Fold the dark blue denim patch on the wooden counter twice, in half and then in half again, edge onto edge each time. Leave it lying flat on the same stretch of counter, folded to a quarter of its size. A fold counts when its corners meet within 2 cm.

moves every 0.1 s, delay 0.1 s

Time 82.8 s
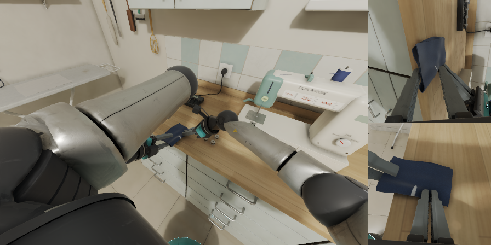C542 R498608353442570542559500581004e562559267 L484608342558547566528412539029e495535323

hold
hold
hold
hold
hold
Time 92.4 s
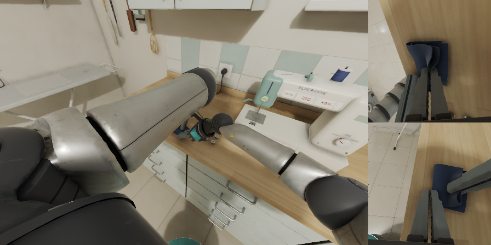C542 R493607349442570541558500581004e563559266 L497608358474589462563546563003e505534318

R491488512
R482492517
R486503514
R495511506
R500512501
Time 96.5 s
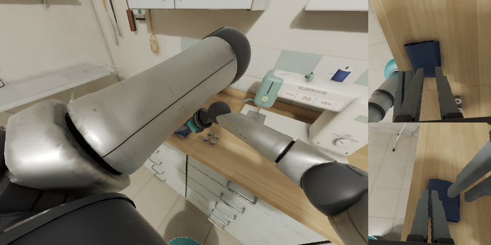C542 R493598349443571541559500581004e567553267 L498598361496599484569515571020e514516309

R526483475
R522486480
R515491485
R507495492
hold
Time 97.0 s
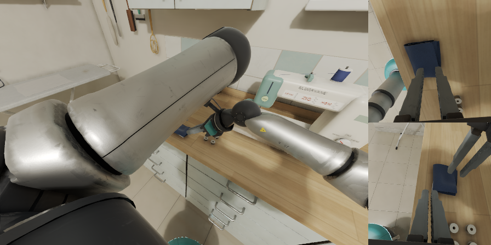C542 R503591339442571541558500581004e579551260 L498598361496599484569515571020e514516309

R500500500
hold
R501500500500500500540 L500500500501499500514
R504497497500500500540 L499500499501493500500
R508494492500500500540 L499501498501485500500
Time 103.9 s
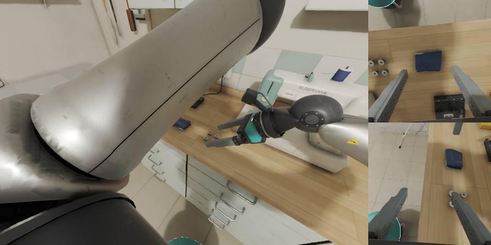C542 R522576321442570541558500581080e597544242 L487576363504600504419500559080e515501302

hold
hold
hold
hold
hold
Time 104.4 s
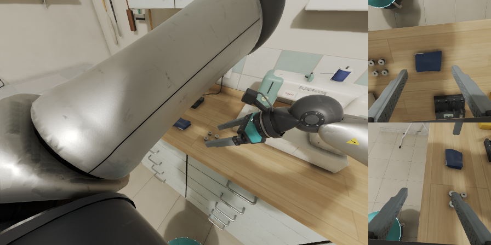C542 R522576321442570541558500581080e597544242 L487576363504600504419500559080e515501302

done
